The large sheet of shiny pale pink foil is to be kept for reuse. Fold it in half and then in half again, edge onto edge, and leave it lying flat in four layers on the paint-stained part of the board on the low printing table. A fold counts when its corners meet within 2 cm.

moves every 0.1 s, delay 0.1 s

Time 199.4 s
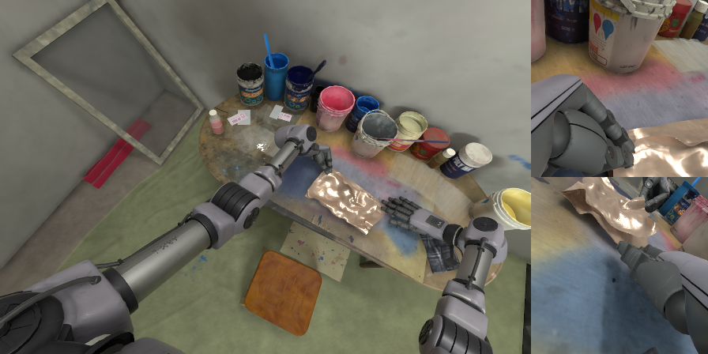C565 R620692291489599512432484572030t556604575i530643596m505655600r480645597l455624584e587626218 L556678342543569441434479428000t514460626i521450626m505454625r488457556l472460551e480614286

Ri500499502m500499499 L496503503
Rm500499499 L498504502
Rm500498500 L499507499
Rm500498501r500500501 L500506500
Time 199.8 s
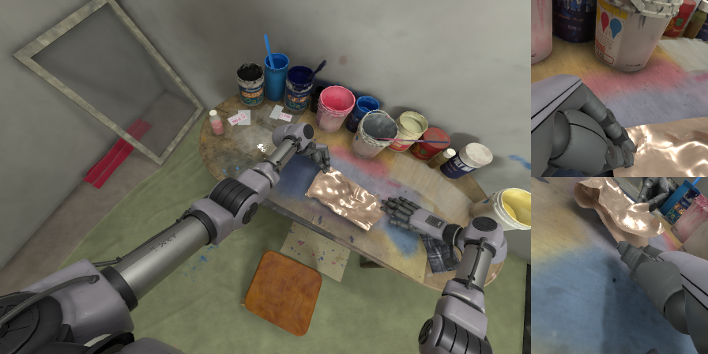C565 R620692291489599512432484572031t556604575i530645595m505655598r480645597l455624584e586626218 L554679343543569441434479428000t514459625i521449626m505453625r488457556l472460551e479612289

Ri500497504m500498502 Lt502485495
Rm500498503r500499502 Lt502482494i499510496m500504498
Ri499496504m500498504 Lt503480493i499511496m500505498
Ri499496504m500498504r500500501 Lt503478492i499512495m500506497
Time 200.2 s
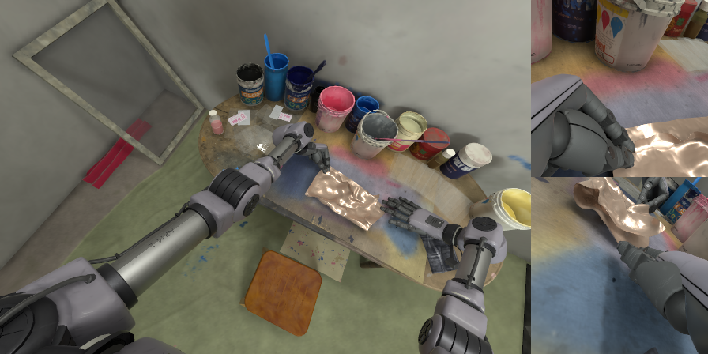C565 R620692291489599512432484572030t556604575i530645595m505654598r480646597l455624584e586626218 L555679344543569442434480428000t514460626i521450625m505455624r488457556l472460551e480608291

Ri499496504m500498504 Lt503476491i499513495m500507497
Ri499496504 Lt504474490m500508496
Rm500497504
Ri499496504m500497504r500499501 Li499513495
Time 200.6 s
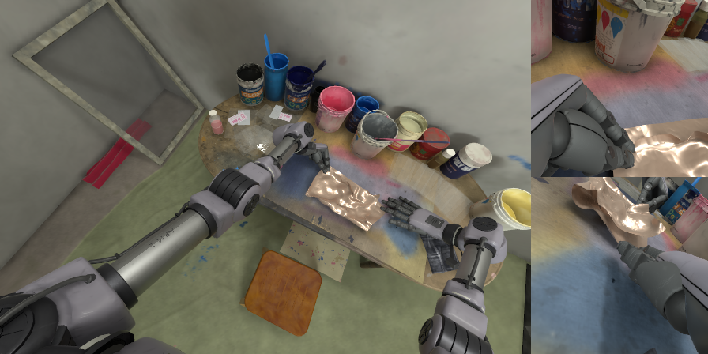C565 R620692291489599512432484572030t556604575i530643596m505654600r480645598l455624584e586626218 L555679344543569442434480428000t514460626i521451625m505455624r488457556l472460551e480608291

Rm500497504r500500499
R499501499500500500500m500497505r500499500 L499501499500500500500
Ri500497504r500501498
Rm500497504r500501497
